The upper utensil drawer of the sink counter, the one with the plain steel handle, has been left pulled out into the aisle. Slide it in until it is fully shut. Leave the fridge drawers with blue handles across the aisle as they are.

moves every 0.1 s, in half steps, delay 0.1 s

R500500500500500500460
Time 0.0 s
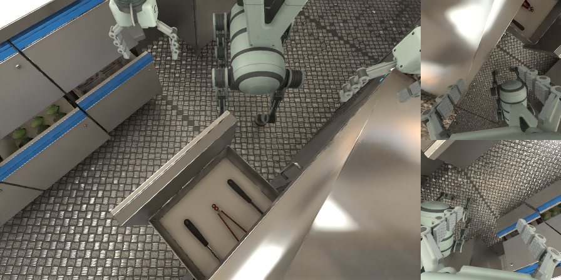C569 R460611355500600500400500502116e431550436 L588597314500600500400500502116e645560373

R501510497495502496460
R504524495489504488460
R507538488482506481500
R509546482477508477460
R512554475475508474460
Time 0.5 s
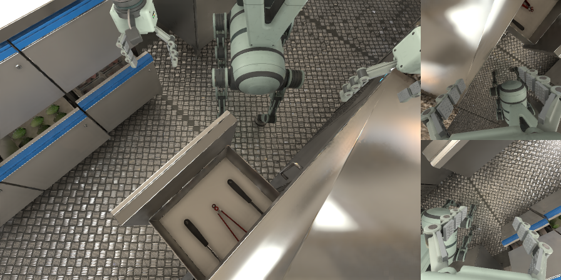C569 R461617353510599489401511505097e427557439 L588597314500600500400500502116e645560373

R515558465474508472460
R516560460473508475460
R517558457473508475460
R519554453475508474460
R522550451475508474468
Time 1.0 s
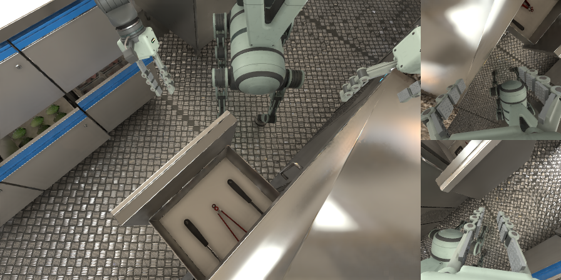C569 R466635342535586462408540506017e418597444 L588597314500600500400500502116e645560373

R522548451473508475500
R522548447472510473500
R521546445475510474500
R523544445477508477500
R524542447480506482500
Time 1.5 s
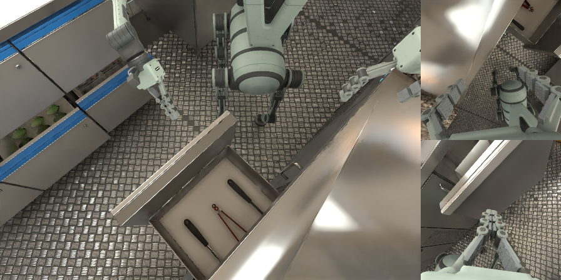C569 R471646329548566442420560501000e422623445 L588597314500600500400500502116e645560373

R524540447487506487500
R526538449493504493500
R527536450
R526532456
R523528463498500501500
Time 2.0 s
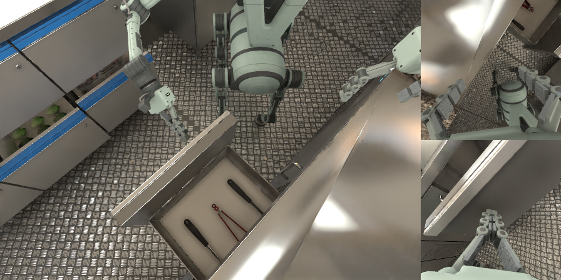C569 R479657314552556436426567498000e430638437 L588597314500600500400500502116e645560373

R516522470
R510516479
R505510489
hold
hold
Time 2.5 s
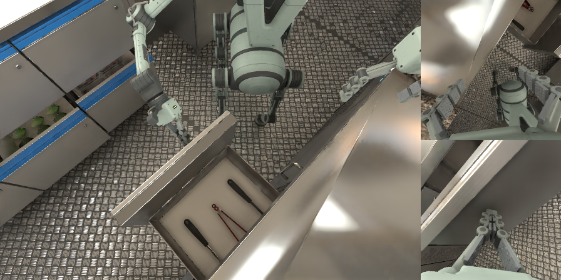C569 R483662308552556435425566497000e434643430 L588597314500600500400500502116e645560373

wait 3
R498500501
hold
hold
R501500497
R508500490
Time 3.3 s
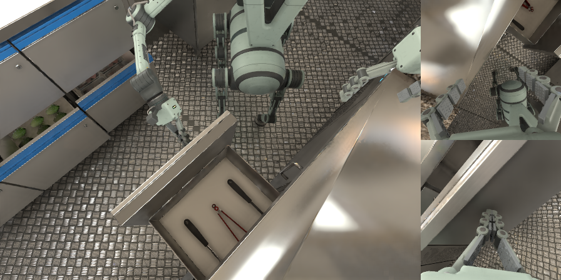C569 R483662308552556435425566497000e434643430 L588597314500600500400500502116e645560373

R517502479
R532500466
R544502455
R559502441
R564500434
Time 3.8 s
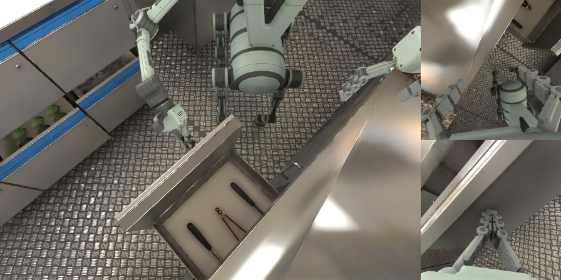C569 R489662301552556435425566498000e439646422 L588597314500600500400500502116e645560373

R566500433e557518427
R566500433
R567498435
R568498437
R567498435
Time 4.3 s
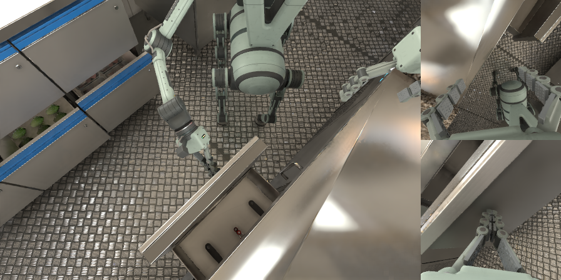C569 R506662283552557436425566498000e453649402 L588597314500600500400500502116e645560373

R566500433
R559500441
R551500451
R537500462
R528502474
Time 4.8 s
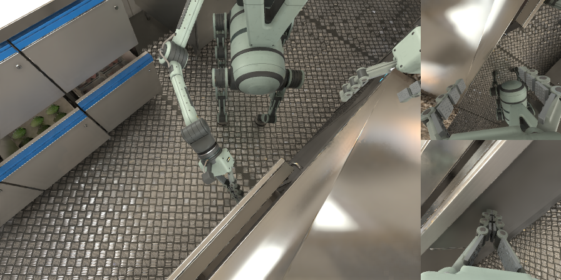C569 R523662267552556436425566498000e468645386 L588597314500600500400500502116e645560373

R519502482
R512502489
R505502494
R503502498
hold
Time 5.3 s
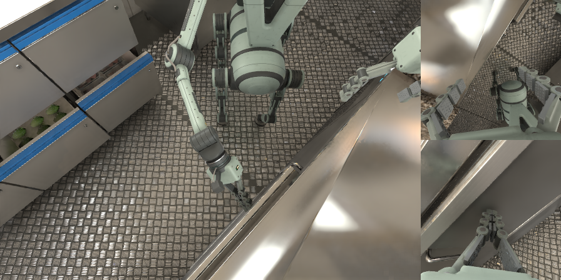C569 R527662262552556435425566498000e473644382 L588597314500600500400500502116e645560373

hold
R503502498
R507502495e512504497
R508502494
R508502494
R508502494
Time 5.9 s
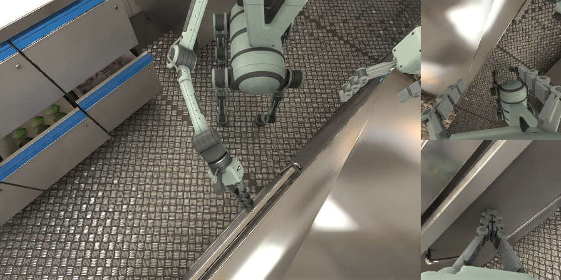C569 R528662261552556435425566498000e475644382 L588597314500600500400500502116e645560373

R509502492
R509502492
R508502494
R508502494
R509502492
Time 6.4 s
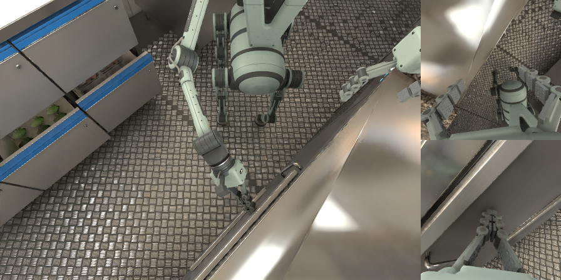C569 R530662260551556435425566498000e477643380 L588597314500600500400500502116e645560373

R500502500
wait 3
R502502499
hold
R500502500
R491500511
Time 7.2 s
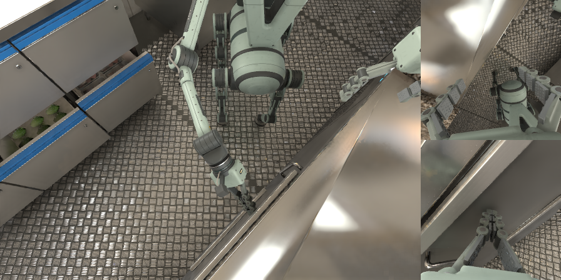C569 R530662260552556435425566498000e477643380 L588597314500600500400500502116e645560373

R480498524500500500540
R460490537500500500540
R449482549500500500540
R441474559500500500540
R441468562502500499540
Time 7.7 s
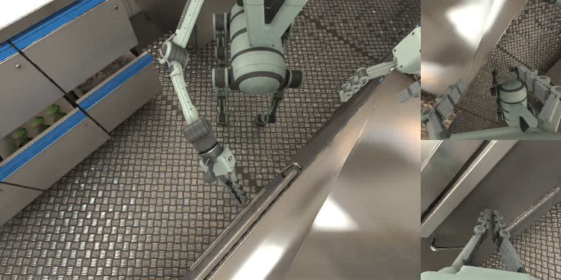C569 R521659269551556435425566498011e468646387 L588597314500600500400500502116e645560373

R445468554502498499540e447502543
R453472544502498499540
R468478531500500500540
R480484521500500500540
R492492510500498500540
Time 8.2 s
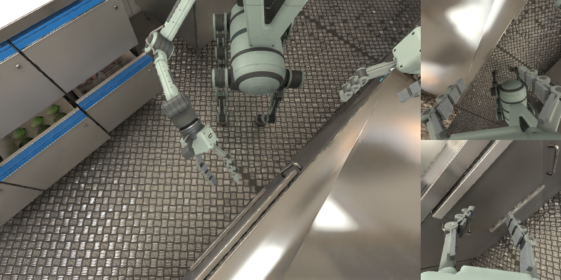C569 R508651282551556435425566498088e453646398 L588597314500600500400500502116e644560373

R497498502502498499528
hold
R500500500500500500500
hold
hold
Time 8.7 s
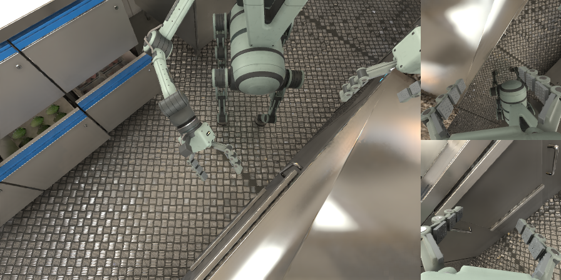C569 R508651282552556435425567498116e453645398 L588597314500600500400500502116e644560373

hold
hold
hold
hold
hold
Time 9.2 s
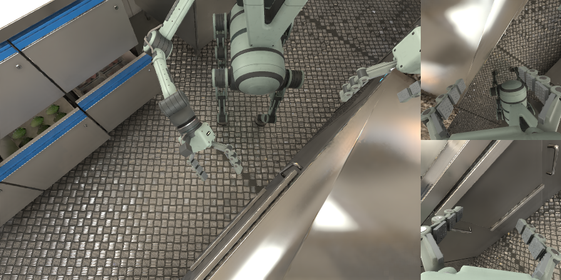C569 R508651282552556435425567498116e453645398 L588597314500600500400500502116e644560373

hold
hold
hold
hold
hold
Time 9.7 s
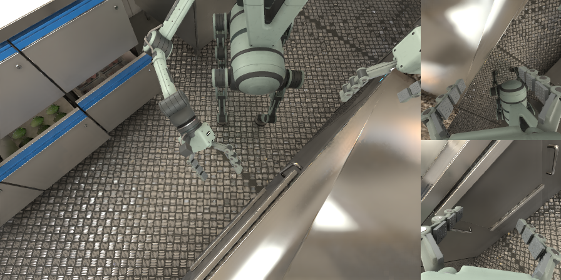C569 R508651282552556435425567498116e453645398 L588597314500600500400500502116e644560373

done
